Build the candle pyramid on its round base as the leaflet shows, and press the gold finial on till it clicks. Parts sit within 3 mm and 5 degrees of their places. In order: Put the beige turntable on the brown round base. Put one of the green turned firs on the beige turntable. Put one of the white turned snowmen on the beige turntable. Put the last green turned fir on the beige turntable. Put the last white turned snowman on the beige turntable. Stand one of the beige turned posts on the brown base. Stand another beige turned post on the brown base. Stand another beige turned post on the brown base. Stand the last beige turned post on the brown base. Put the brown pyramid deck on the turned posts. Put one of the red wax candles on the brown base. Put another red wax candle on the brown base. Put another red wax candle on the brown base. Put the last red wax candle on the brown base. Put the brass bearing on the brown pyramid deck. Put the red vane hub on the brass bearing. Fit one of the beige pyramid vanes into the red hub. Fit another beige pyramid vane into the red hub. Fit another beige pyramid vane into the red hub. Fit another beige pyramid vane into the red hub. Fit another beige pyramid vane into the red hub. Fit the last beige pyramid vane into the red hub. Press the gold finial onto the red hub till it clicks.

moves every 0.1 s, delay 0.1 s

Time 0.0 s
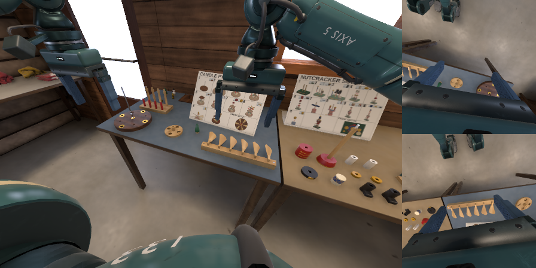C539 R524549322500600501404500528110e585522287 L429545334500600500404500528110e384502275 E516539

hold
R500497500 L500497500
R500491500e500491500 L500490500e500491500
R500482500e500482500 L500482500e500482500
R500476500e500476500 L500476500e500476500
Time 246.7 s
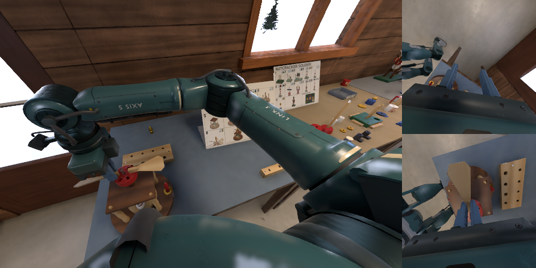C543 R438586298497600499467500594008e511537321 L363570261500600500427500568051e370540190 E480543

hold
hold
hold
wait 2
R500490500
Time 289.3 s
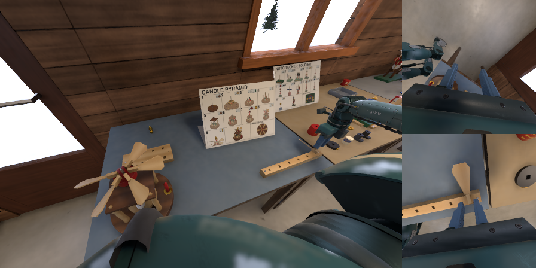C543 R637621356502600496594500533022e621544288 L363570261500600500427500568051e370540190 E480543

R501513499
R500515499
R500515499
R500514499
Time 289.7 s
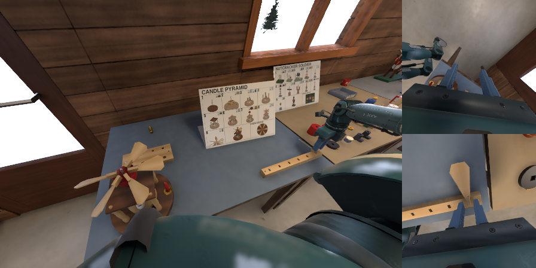C543 R637626356502600496594500533022e620545290 L363570261500600500427500568051e370540190 E480543

R500509500
hold
hold
R500499500500500499486
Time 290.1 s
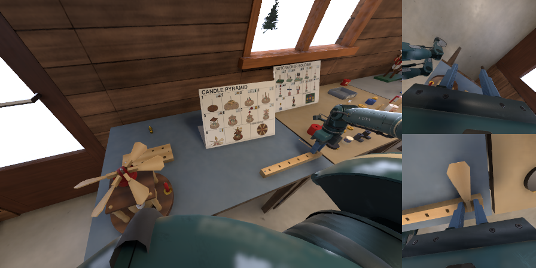C543 R637630356502600496594500533022e619546291 L363570261500600500427500568051e370540190 E480543

hold
R500500500500500500500
hold
R500500500500500500497
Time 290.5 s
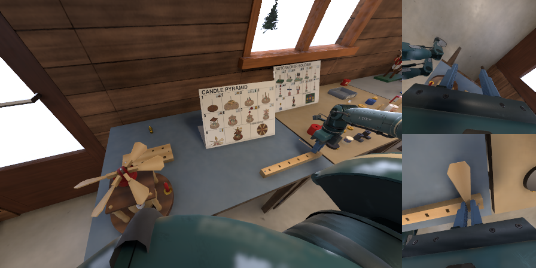C543 R637629356502600496594499533009e619546291 L363570261500600500427500568051e370540190 E480543

hold
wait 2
R500494500
R500486500
R500479500
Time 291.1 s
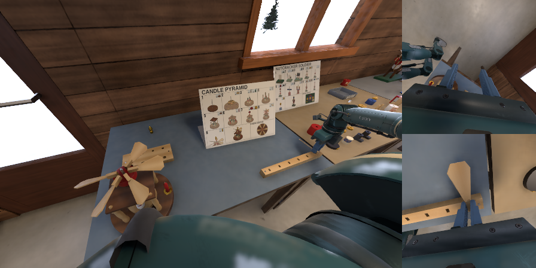C543 R637628356502600496594499533008e620545290 L363570261500600500427500568051e370540190 E480543

R498474499
R488465497500499501500
R477458494500498501500
R462461491500497500500
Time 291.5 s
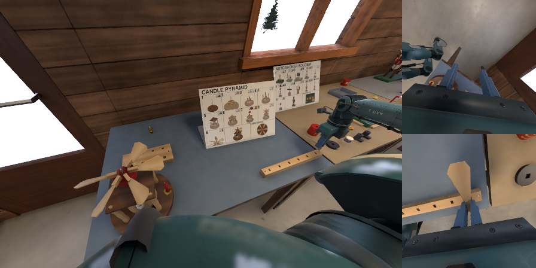C543 R634615355502600496594500534008e623541284 L363570261500600500427500568051e370540190 E480543

R451469488500497500500
R443478486500497500500
R441485485500497501500e503500491 Le500499500
R439488484500496501500
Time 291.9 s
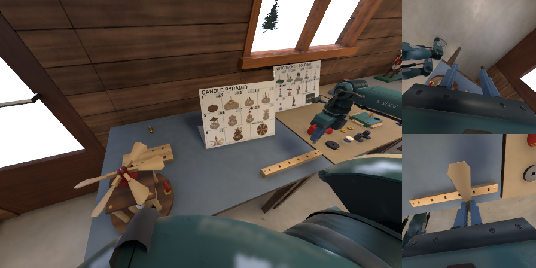C543 R613602350503600497592499539008e625539277 L363570261500600500427500568051e370540190 E480543

R439488484500495501500
R439489484500495501500
R439489485500495501500
R439489485500495501500
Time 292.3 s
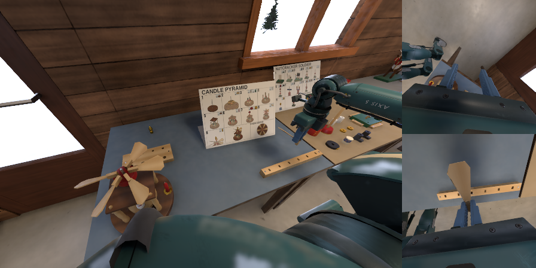C543 R588597343503600498589499545008e624540280 L363570261500600500427500568051e370540190 E480543

R438489485500495501500
R439488485500495502500
R439488485500494502500
R440488484500494501500e479501538
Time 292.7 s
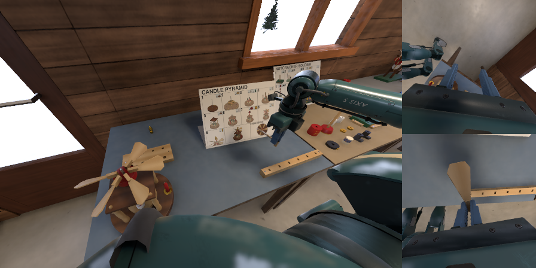C543 R562592336502600499586499551008e619542292 L363570261500600500427500568051e370540190 E480543

R440488484500494501500e473499541
R439488485500494501500e467498544
R439489485500494501500e461499544
R441488485500495501500e456497542
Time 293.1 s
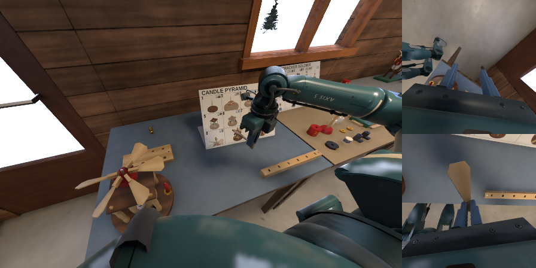C543 R536587330501600500581499559008e605541310 L363570261500600500427500568051e370540189 E480543

R440487484500495501500
R439488484500494501500
R438488484501494501500
R440488485501495502500
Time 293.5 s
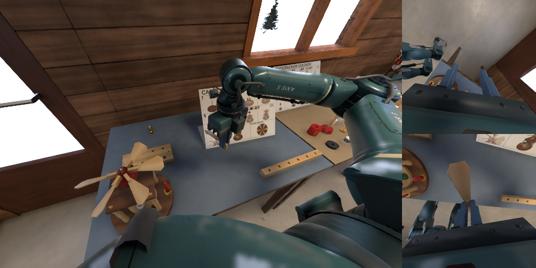C543 R511582323501600500576499565008e582539326 L363570261500600500427500568051e370540189 E480543

R440487484500495502500
R441487485500495501500e439489513
R440488485500495501500e438486507
R439488484501496501500
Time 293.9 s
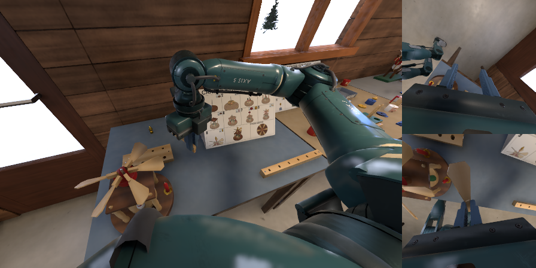C543 R486577316500600501571500571008e555535332 L363570261500600500427500568051e370540189 E480543

R440488484501496501500
R439488484500496501500
R440490485500497502500
R443494486501497502500
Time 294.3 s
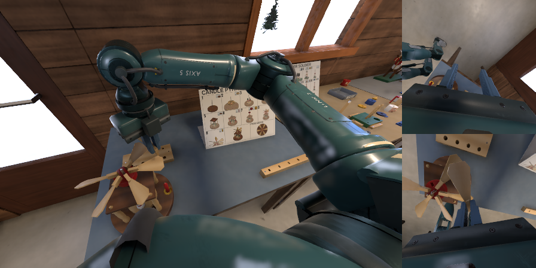C543 R460572309500600501567500574008e529530328 L363570261500600500427500568051e370540189 E480543

R447500486
R461510490500498501500
R477518495
R491520500
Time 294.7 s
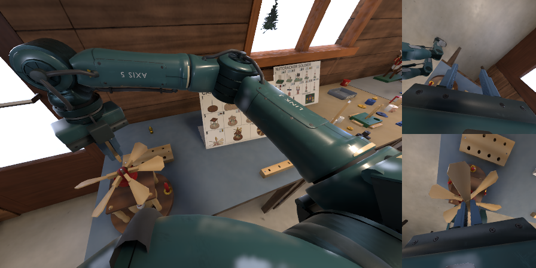C543 R441573304499600501564500577008e513531322 L363570261500600500427500568051e370540190 E480543

R498516501
R500509501
hold
R500500500
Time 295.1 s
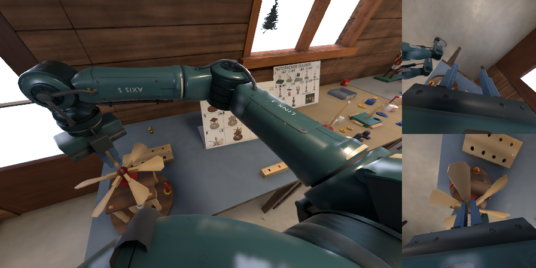C543 R439579304498600501564500577008e513533322 L363570261500600500427500568051e370540189 E480543

hold
R500500500
R500503501
R500506501500499499500
R499508501
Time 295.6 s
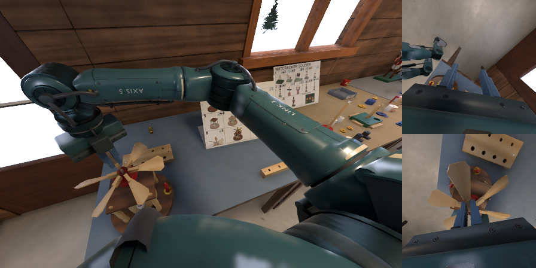C543 R439580304498600501564500577008e513534322 L363570261500600500427500568051e370540189 E480543

R499507501
R500506501501500499500
R500505501
R500504500
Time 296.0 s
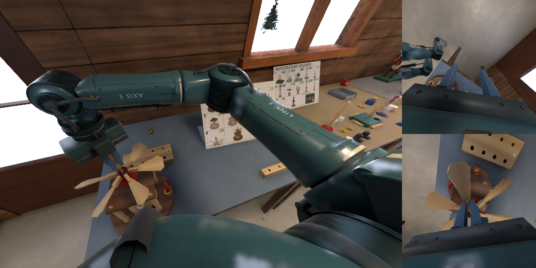C543 R439583304500600502564499577008e512535322 L363570261500600500427500568051e370540189 E480543

R500504500
R500505500
R500506500499501500500
R500506500
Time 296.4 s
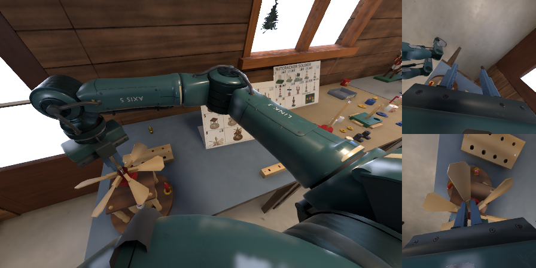C543 R439585304500600502564499577008e512536322 L363570261500600500427500568051e370540189 E480543

R500506500500501500500
hold
hold
hold
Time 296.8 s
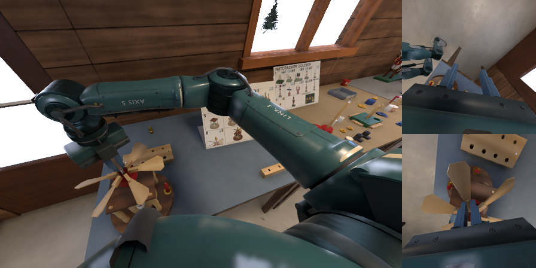C543 R439586305499600502565499576008e512537322 L363570261500600500427500568051e370540189 E480543

R500501500500500500504
hold
R500501500
hold
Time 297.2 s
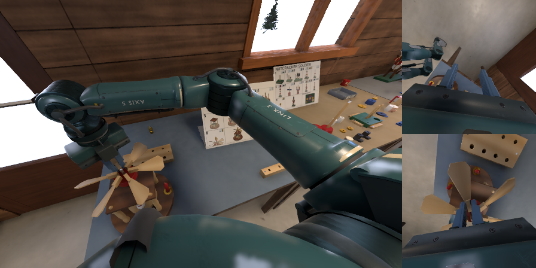C543 R439586304499600502565499576012e512537322 L363570261500600500427500568051e370540189 E480543

hold
R500489500
R502477501500500500523
R509469509
R520469520
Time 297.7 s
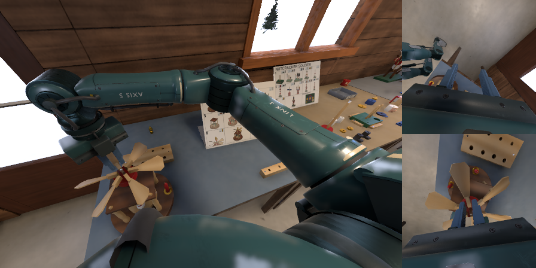C543 R441579306500600502565499576025e514533323 L363570261500600500427500568051e370540190 E480543

R532474532
R540483540
R541489541
R537493536
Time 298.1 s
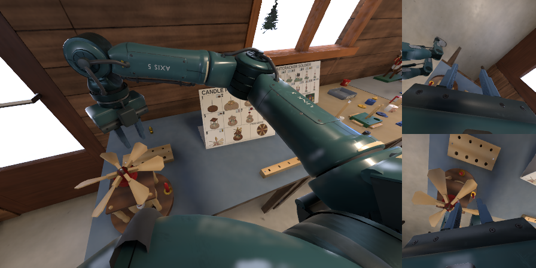C543 R456570321499600502565499576035e530530328 L363570261500600500427500568051e370540189 E480543

R528495528
R519497518
R510499510
hold
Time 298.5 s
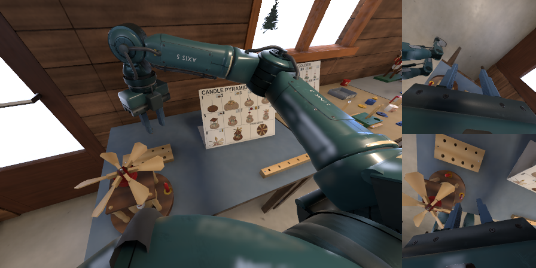C543 R465568330499600502565499576035e539530331 L363570261500600500427500568051e370540189 E480543

hold
hold
hold
B500500501
B500499507
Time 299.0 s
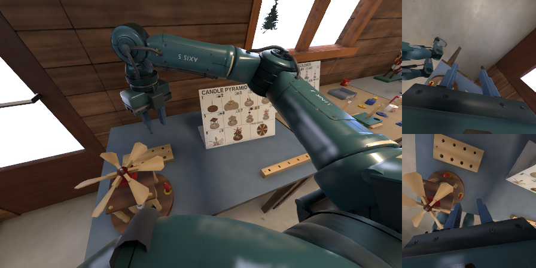C543 R465569330499600502565499576035e539530331 L363570261500600500427500568051e370540189 E480543

B501499518
B502498532
B502498545
B502497556
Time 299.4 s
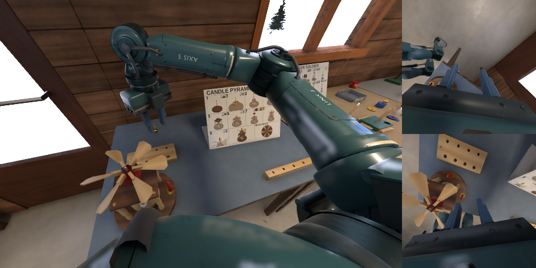C543 R465569330499600502565499576035e537530331 L363570261500600500427500568051e371540187 E480543

B503497564
B504497572
B504497576
B503496578
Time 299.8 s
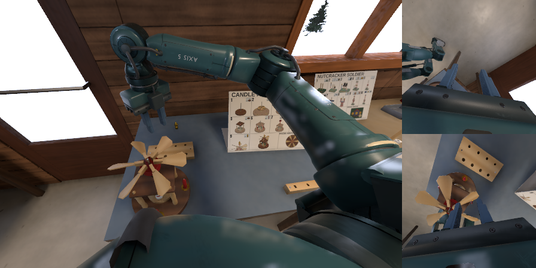C543 R465569330499600502565499576035e536530332 L363570261500600500427500568051e371540186 E480543

B503496577
B503496575
B503497568
B503497560
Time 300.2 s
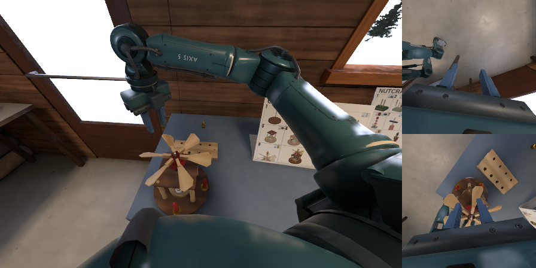C543 R465569330500600502565499576035e536530332 L363570261500600500427500568051e371540186 E480543

B503498551
B502498540
B501499527
B500499513
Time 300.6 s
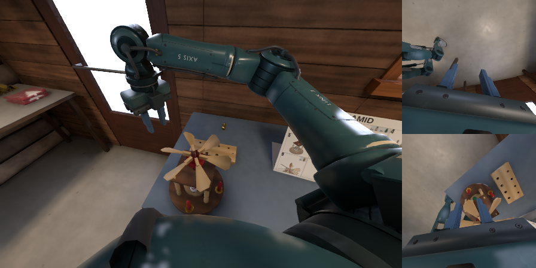C543 R465569330500600502565499576035e538530331 L363570261500600500427500568051e370540188 E480543

hold
R500500500
hold
hold
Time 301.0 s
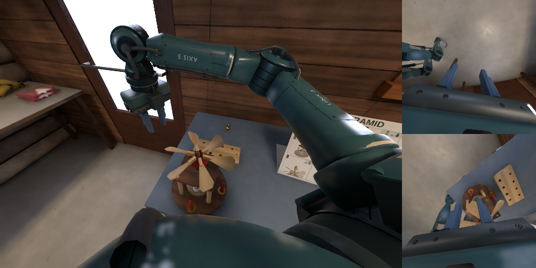C543 R465569330499600502565499576035e539530330 L363570261500600500427500568051e370540189 E480543

R506504508500500500507
R513509518501501501500
R521515530502503502500
R527519538503503503500
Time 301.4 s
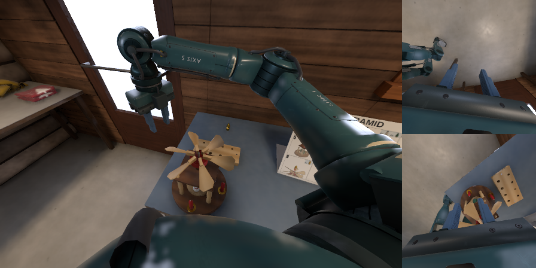C543 R468571335498600503565499576042e545532331 L363570261500600500427500568051e370540189 E480543

R530522544504504505500
R532523546505505506500
R533523548506506506500
R533523546506507506500
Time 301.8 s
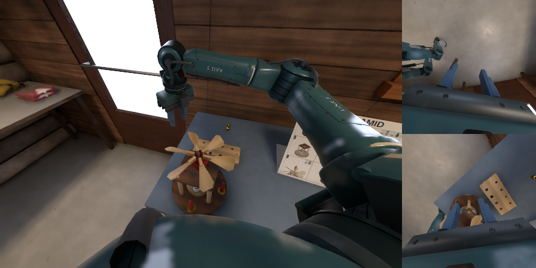C543 R481580353491599509570500571042e560538332 L363570261500600500427500568051e370540189 E480543

R536523544507507506500
R538522540507507506500
R542522537508507506500
R545523533508508506500
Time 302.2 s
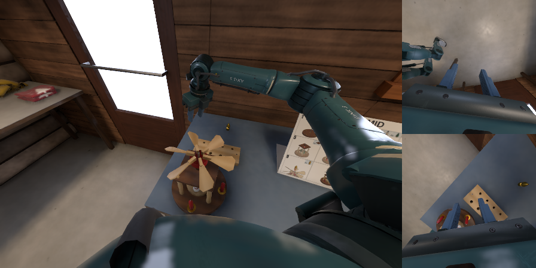C543 R496590372484597519577500563042e575544328 L363570261500600500427500568051e370540189 E480543

R547522529508507506500
R550522527508507506500
R550521524508507505500
R551522523507507505500
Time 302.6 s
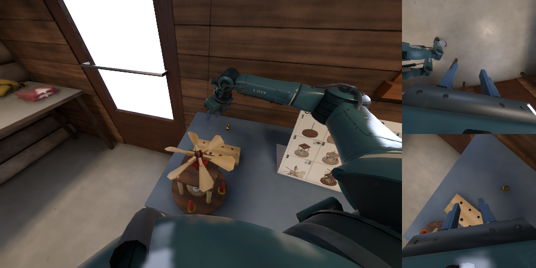C543 R517599384478592532584501555042e591549321 L363570261500600500427500568051e370540189 E480543

R550523523507506504500e526504482
R549526524506505503500
R539528523505503502500
R528530522503503502500
